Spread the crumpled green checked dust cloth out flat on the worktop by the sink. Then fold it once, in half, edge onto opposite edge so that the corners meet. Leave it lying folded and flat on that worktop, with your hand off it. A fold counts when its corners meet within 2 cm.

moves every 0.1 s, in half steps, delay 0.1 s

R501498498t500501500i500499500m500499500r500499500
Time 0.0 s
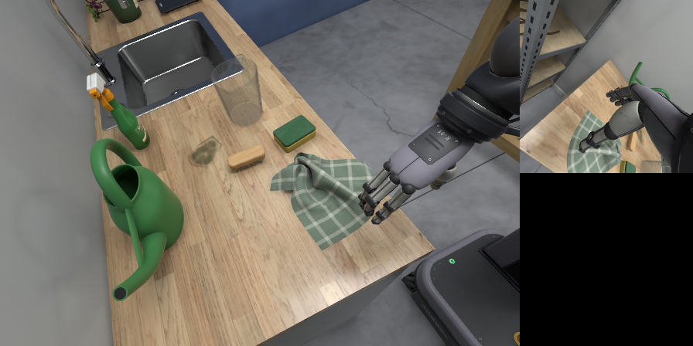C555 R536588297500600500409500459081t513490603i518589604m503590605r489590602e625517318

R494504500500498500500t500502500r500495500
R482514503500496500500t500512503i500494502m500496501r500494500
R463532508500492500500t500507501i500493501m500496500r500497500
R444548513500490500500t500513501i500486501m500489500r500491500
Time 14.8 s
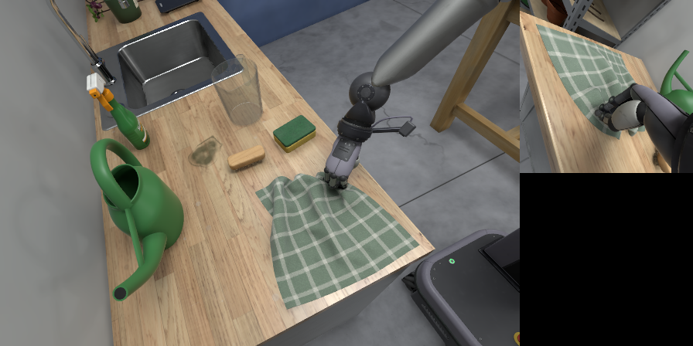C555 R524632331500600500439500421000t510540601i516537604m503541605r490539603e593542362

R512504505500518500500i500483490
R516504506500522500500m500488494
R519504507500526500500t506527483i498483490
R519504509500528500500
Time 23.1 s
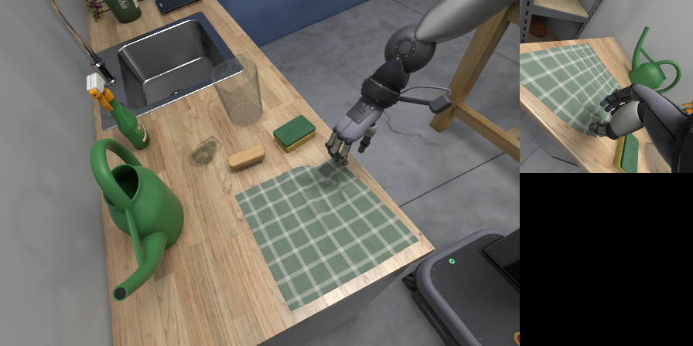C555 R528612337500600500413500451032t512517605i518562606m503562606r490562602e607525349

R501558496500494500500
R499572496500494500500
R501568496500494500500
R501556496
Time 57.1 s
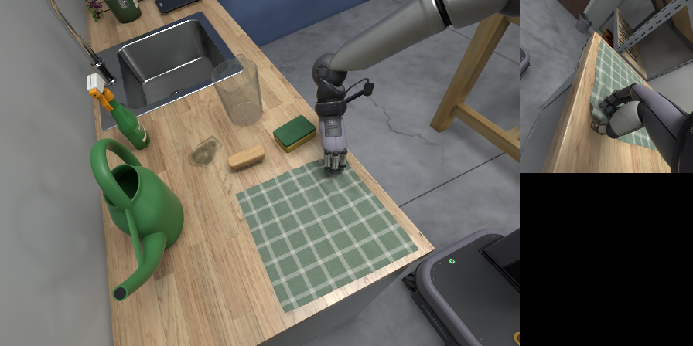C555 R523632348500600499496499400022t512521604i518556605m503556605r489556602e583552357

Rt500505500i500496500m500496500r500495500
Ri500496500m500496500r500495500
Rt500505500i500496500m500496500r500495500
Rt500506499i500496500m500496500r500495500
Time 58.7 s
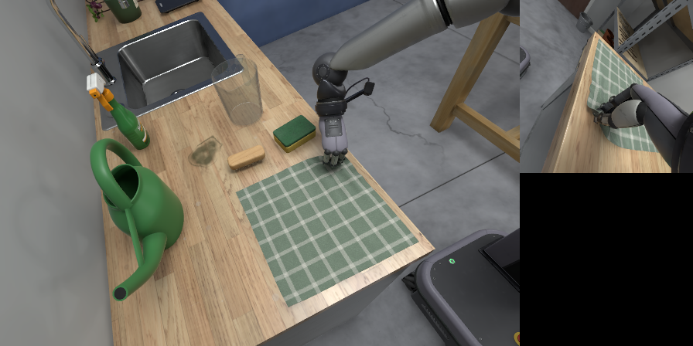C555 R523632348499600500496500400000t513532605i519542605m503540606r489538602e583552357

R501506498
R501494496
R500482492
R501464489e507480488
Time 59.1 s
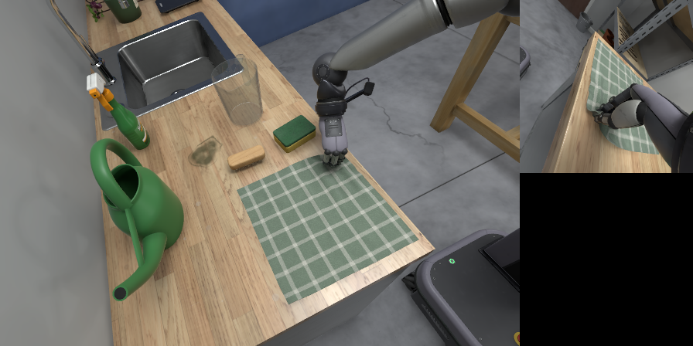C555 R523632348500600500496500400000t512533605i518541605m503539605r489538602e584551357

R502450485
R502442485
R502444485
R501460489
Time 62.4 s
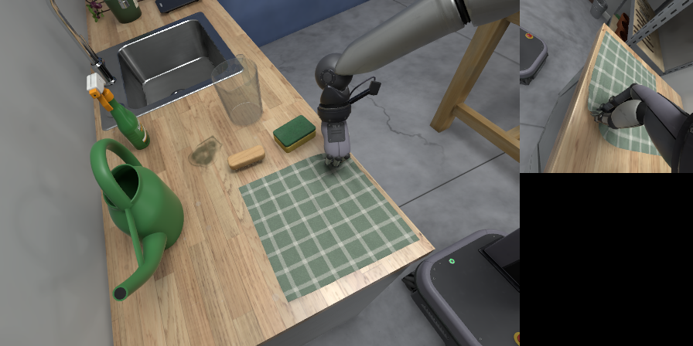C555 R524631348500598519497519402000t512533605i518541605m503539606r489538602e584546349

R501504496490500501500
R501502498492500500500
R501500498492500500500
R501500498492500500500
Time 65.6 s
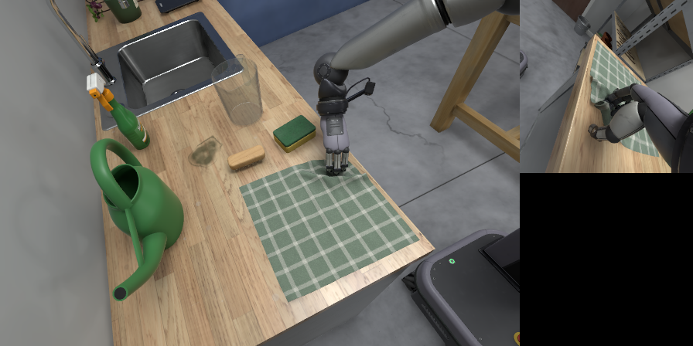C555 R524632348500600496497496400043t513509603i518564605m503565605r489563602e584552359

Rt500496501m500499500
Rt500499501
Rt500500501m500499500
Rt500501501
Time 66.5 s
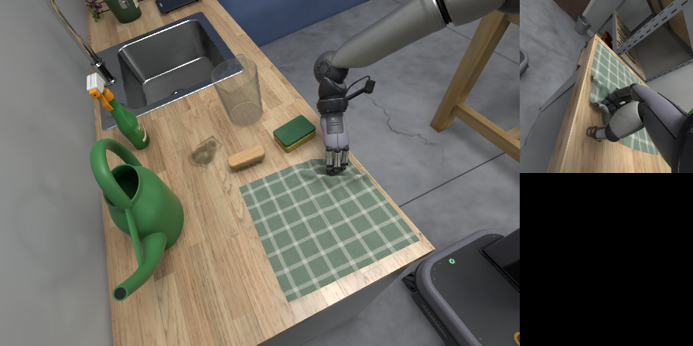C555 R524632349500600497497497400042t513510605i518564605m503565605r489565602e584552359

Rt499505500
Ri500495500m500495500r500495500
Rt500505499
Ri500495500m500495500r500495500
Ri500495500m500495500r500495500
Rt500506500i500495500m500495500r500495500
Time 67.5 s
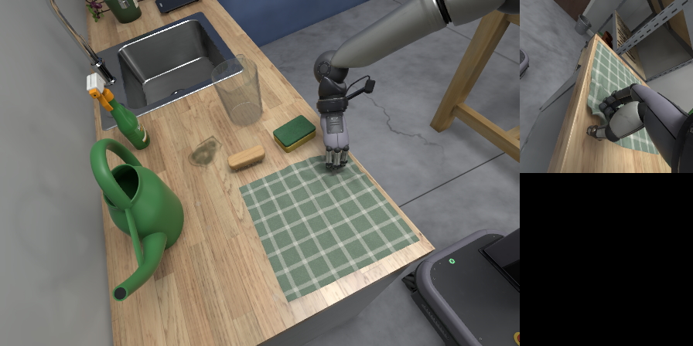C555 R524632350500600497497497400030t513510605i518553605m503553605r489552602e584552359

Rt500508500i500495500m500495500r500494500
Ri500495500m500495500r500494500
Rt500509500i500495500m500495500r500494500
Rt500510500i500494500m500495500r500494500
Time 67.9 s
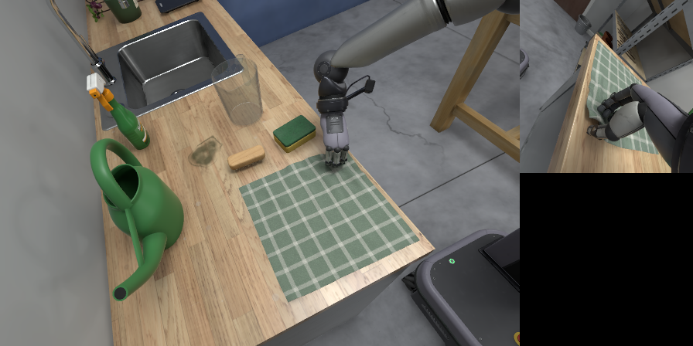C555 R524632350500600497497497400023t513511605i518547606m503547606r489545603e584552359

Rt500511500i500494500m500494500r500494499
Rt500512499i500494498m500494499
Rt500514499i500495498m500495499
Rt500513499
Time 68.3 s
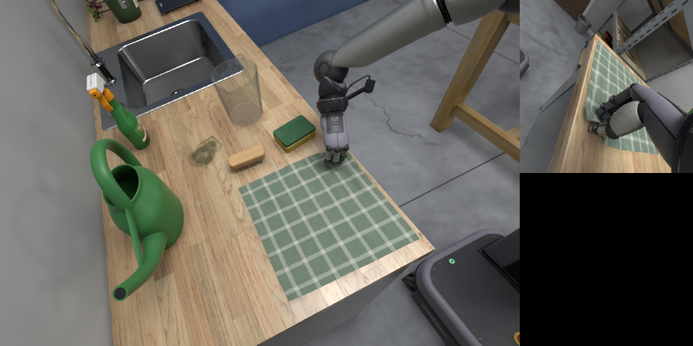C555 R524632350500600497497497400011t513516605i518540604m503540605r489539602e584552359

Rt500511499i500499500
Rt500511499
Rt500510499
Rt500510499
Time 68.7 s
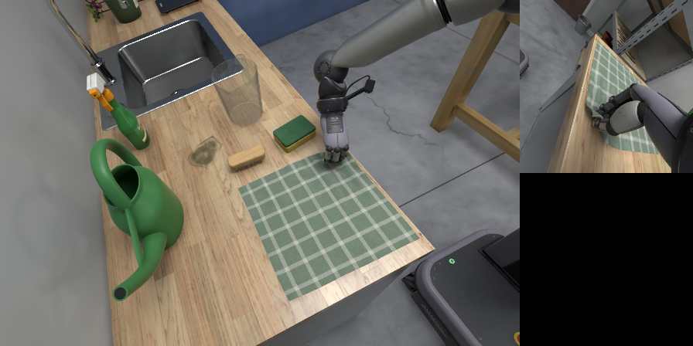C555 R524632350500600497497497400001t512525605i518539604m503538605r489538602e584552359

Rt500510499
Rt500510499
Rt500511499m500499500
Rt500512498
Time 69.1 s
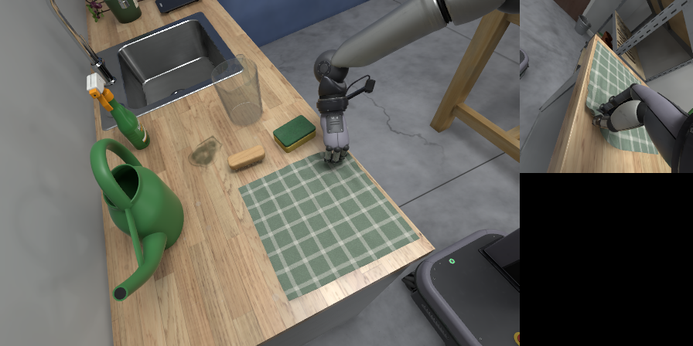C555 R525632350500600497497497400000t512527606i518540605m503539605r489538602e584552359

Rt500514498
Rt502521493i499494497m501496498
Rt504534485i498486493m501492495
Rt506545476i496478488m502488493
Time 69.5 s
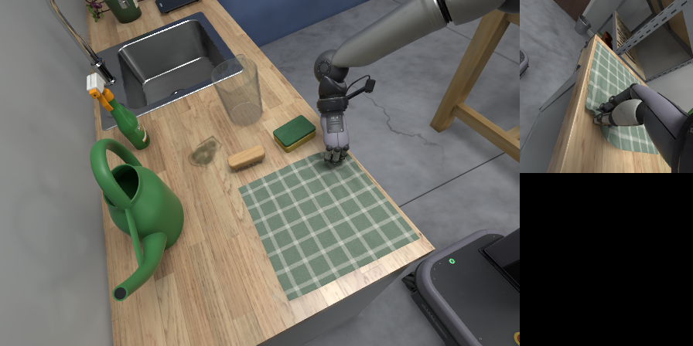C555 R524632350499600497497497400000t512530607i518541605m504540606r489538602e584552359

hold
R500500494e498498492
R499486490502504499500t506543476m502488493
R500468484504508499500
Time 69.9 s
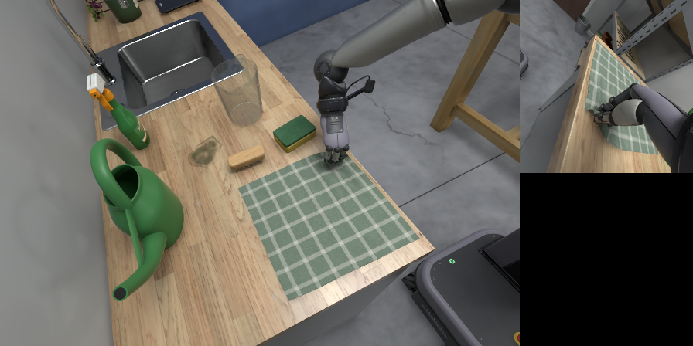C555 R524632349500600497497497400000t512532606i518540605m502539606r489538602e584552358

R498450476504514501500
R497448466504516501500
R496462454504520499500
R494486448502518499500
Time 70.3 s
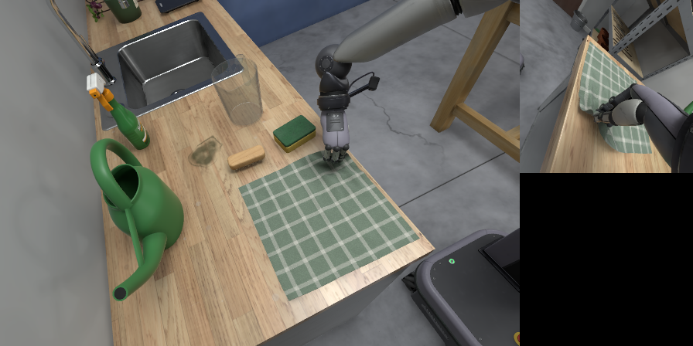C555 R524625345500600499490499401000t512532606i518540605m503539606r489538602e587545355

R493508452502516499500
R496524464
R498532476500506500500
R500530484t505540479i497481490m501490494r500501501
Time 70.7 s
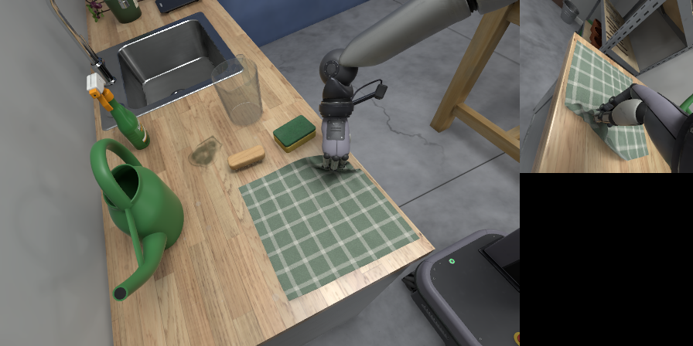C555 R523626339500600500482500402000t512532606i518540605m503539606r489538602e586545352

Rt503523490i499496498m500500497r500508501
Rt501499497i500510500m500513499r500512500
Rt500488499i500516500m500516500r500515500
Rt500485498i499515499m500516500r501510500
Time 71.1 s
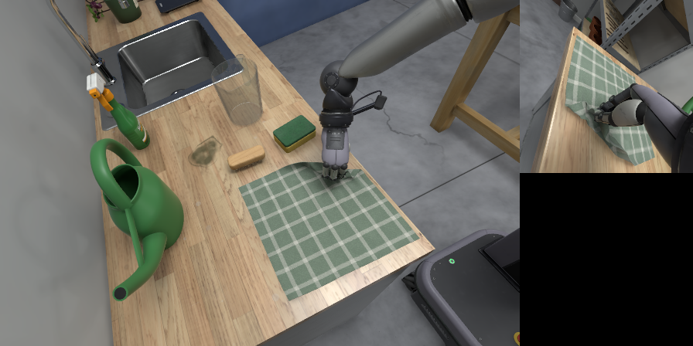C555 R522630337500600500481500402000t513534604i518546605m503546605r489547602e585546352

Rt500488500m500509500r500509500
Rt500496500i500503500m500503500r500505500
hold
hold
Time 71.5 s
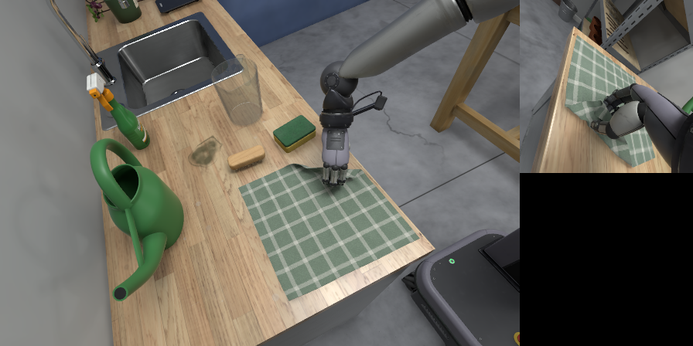C555 R522630337500600500481500402025t513520604i518558605m503558605r489558602e585546352

hold
R503500487
R501502475
R501504465
R497502459
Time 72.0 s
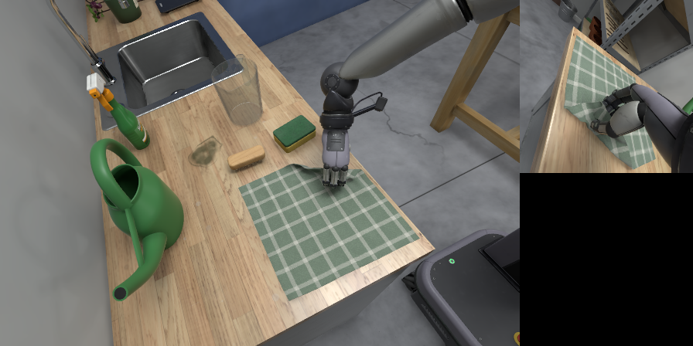C555 R522630335500600500481500402025t513521605i518558605m503558605r489558602e585546351

R495500458
R495500458
R495500460e493502473
R496498462
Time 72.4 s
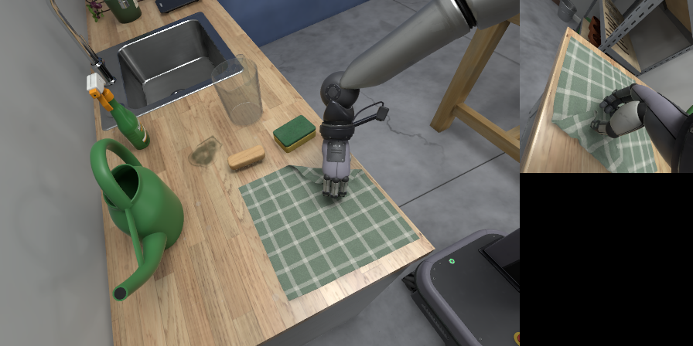C555 R521631329500600500481500402025t513521605i518558605m503558605r489558602e584546348

R497498472
hold
hold
hold
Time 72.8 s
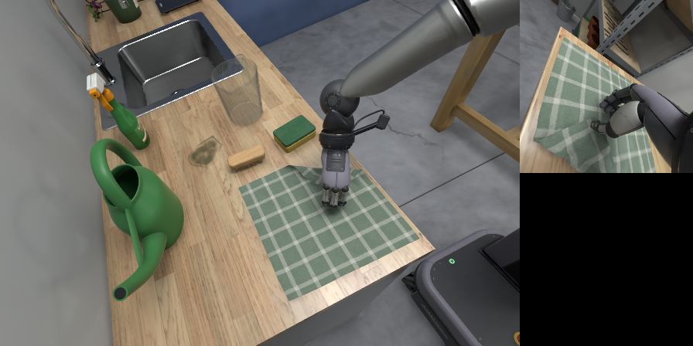C555 R521631325500600500481500402025t513521605i518558605m503558605r489558602e584546345

hold
R504498507t500501500i500499500m500499500r500499500
R506500515i500501500m500499500r500498500
R506500521t500506499i500498500r500495500
R506500521t500501500i500499500r501500500
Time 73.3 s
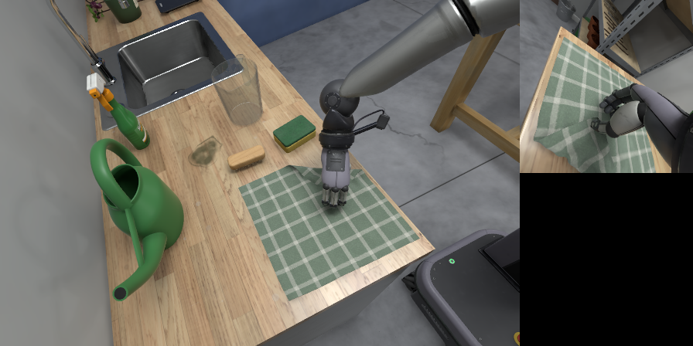C555 R521631326500600500481500402023t513521604i518558605m503557605r489557602e584546346

R504498515r500501500
hold
hold
Rt500504500i500497500m500496500r500495500
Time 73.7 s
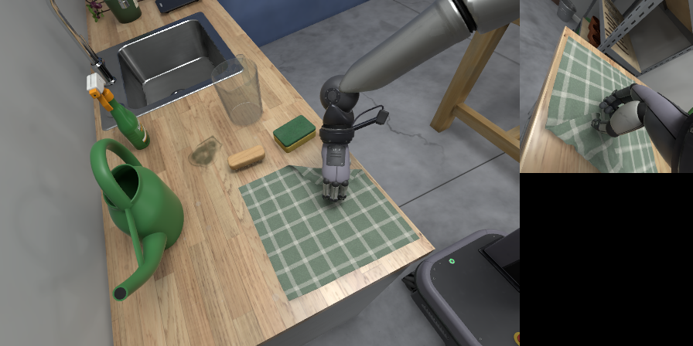C555 R521631329500600500481500402022t513523604i518556605m503557605r489557602e584546348

Ri500496500m500495500
Rt500505500i500496500m500495500r500494500
Rt500504500i500496500m500495500r500494500
Rt500504500i500496500m500495500r500494500
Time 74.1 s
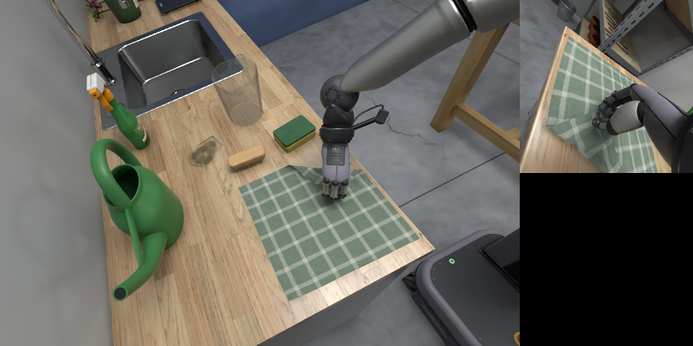C555 R521631329500600500481500402013t513527604i518553605m503552605r489551602e584546348

Rt500504500i500495500m500495500r500494500
Rt500504500i500495500m500495500r500494500
Rt500504500i500495500m500495500
Rt500505500i500495500m500495500r500494499
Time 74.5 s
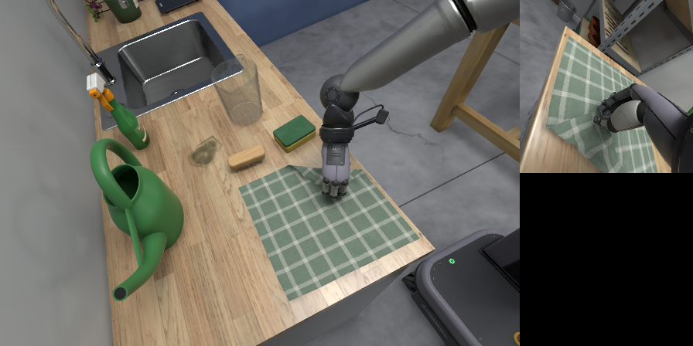C555 R521631329500600500481500402002t513532605i518547605m503546605r489544603e584546348

Rt500505500i500495500m500494500
Rt500505500i500494499m500494500
Rt500507499i500493498m500495499
Rt500511497i499494498m500496498
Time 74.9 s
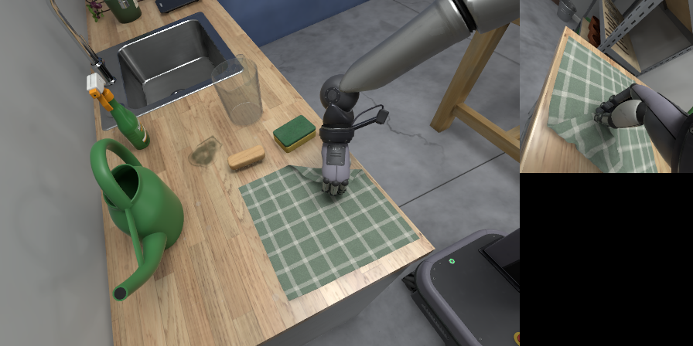C555 R521631329500600500481500402000t513533606i518544606m503541607r489539602e584546348

Rt502525490i498486494m501492495
Rt504537481i497479490m502488493
Rt506540477i498476488m502488493
R502496499
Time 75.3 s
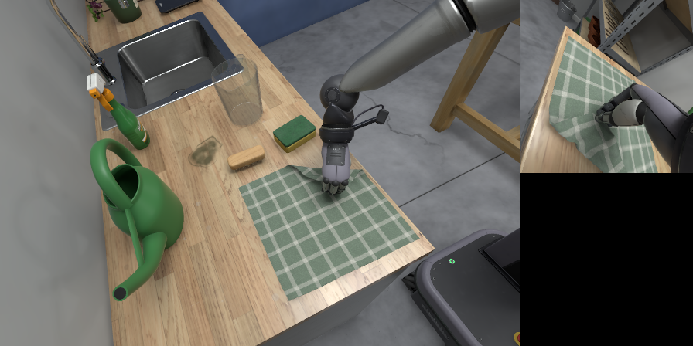C555 R521631329500600500481500402000t512535606i516543606m502540606r489539602e584546348

R504482505t506539477
R505466511
R507452519
R508446521
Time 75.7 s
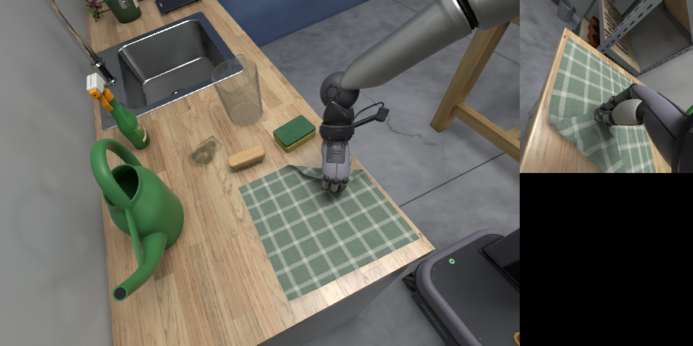C555 R521628330500600500481500402000t513535606i518543606m503539606r489539602e586544348

R506458515
hold
R502488501
hold
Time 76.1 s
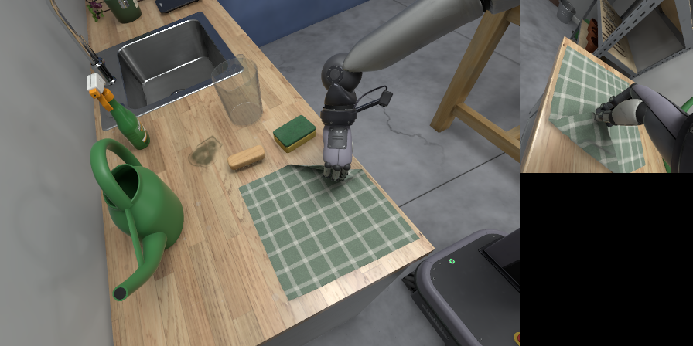C555 R522622332500600500481499402000t513535606i518543606m503539606r489539602e588542349

hold
R502498499
R503498503
R506492521
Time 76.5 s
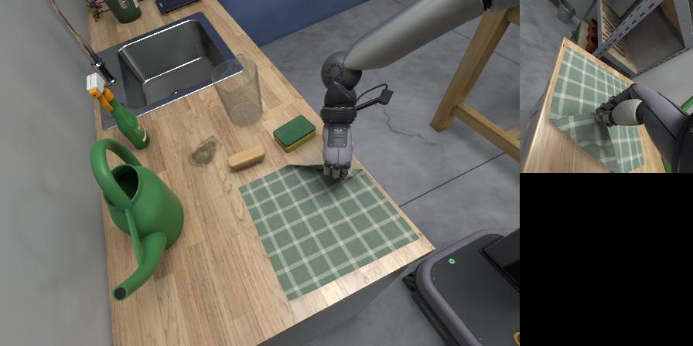C555 R522622332500600500481500402000t513535606i518543606m503539606r489539602e588542349

R510488543
R513488565
R515494579
R517506586e504512538
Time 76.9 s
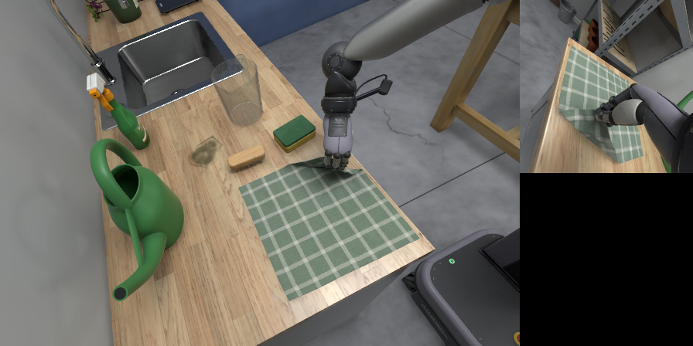C555 R524620341500600500481499402000t513535606i518543606m503539606r489539602e589542353

R517520585
R516528572
R512530561
R511530547
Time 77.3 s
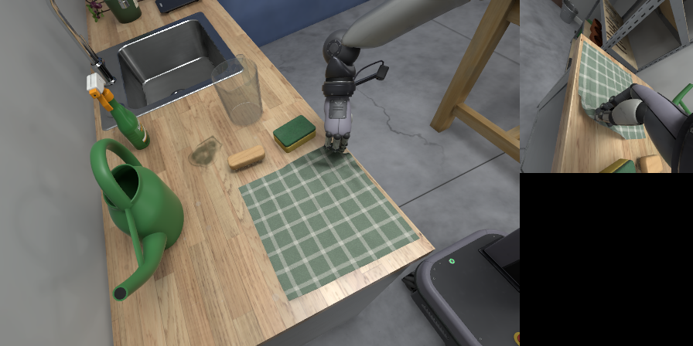C555 R526624353500600499481499402000t513535606i518543606m503539606r489539602e589544359

R509532539
R509530533
R508528529i497477488
R505518519t503528486i498485493m501495496r500504501
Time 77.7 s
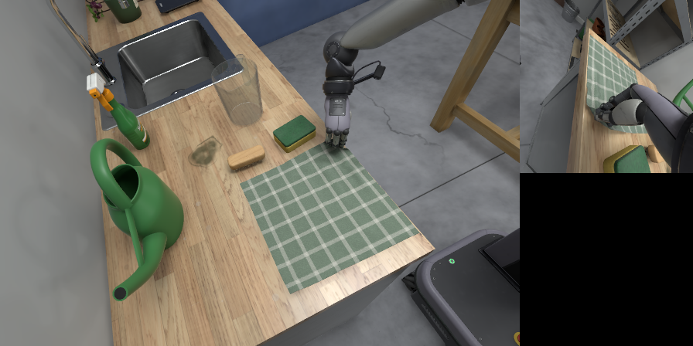C555 R527629359500600499481499402000t513535606i518543606m503539606r489539602e589548363

Rt501506496i499501499m500507499r499510501
R502502501t500490499i499507499m500512500r499517502
Rt499487499i499512499m499514499r500513500
Rt499485500i500513499m499512500r501507499
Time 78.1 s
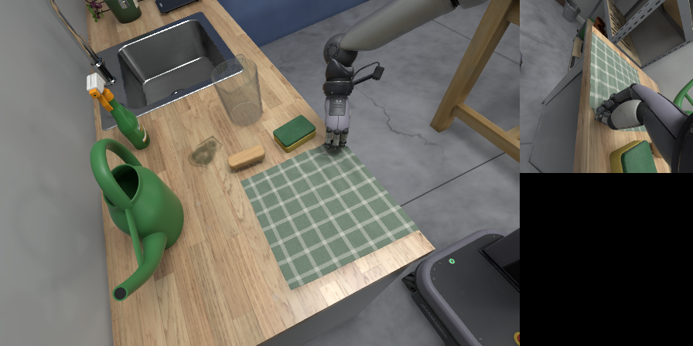C555 R527630361500600500481500402008t513529604i517549605m504550605r488553603e588549363

Rt500493500i500507500m500506500r501503499
Rt500498500
R502498499i500499500m500499500
R504500507t500501500i500499500m500499500
R504500514
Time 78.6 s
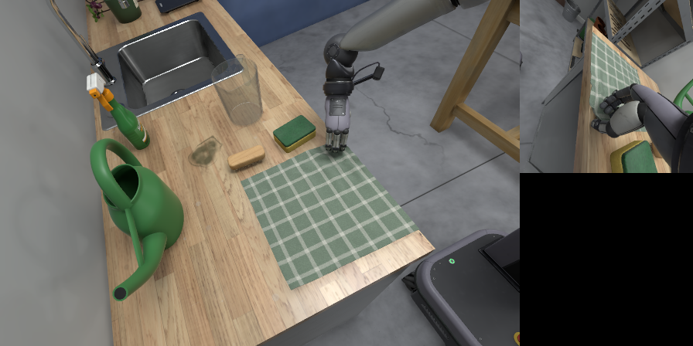C555 R527630361500600500481500402021t513522604i517556605m503556605r489556602e588549363

R505502517
R505504517
R506506513
hold
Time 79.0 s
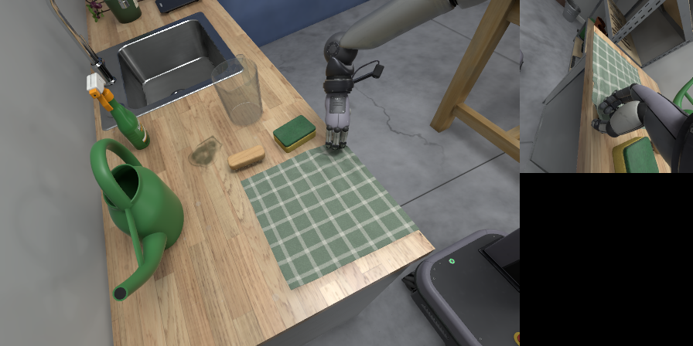C555 R528631363500600499481499402020t513523604i517556605m503556605r489556602e589550365

R502484501
R501460498500502500500m500501500
R504438484500512500500
R511430470500524500500t500499500i500501500r500501500e532438473
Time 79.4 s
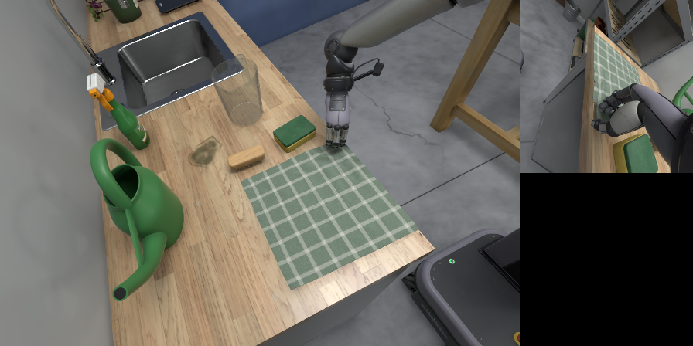C555 R528628364500600500480500402020t513523604i517556605m503556605r489556602e590547364

R513438455500536500500m500501500e538430465
R514452446500542500500t500498500i500502500m500501500r500502500
R516466444500546500500m500501500
R517474441500548500500m500501500
